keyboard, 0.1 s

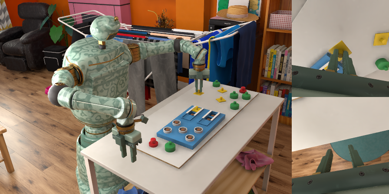R -107 680 903, 0 100 0, 76 0 -65, 41. L 262 686 1499, -1 100 -8, 100 0 -8, 12. Base. Camera 786, -3 43 90, 100 6 0

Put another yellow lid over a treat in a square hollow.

L> a9 r1 s20 q1 x12
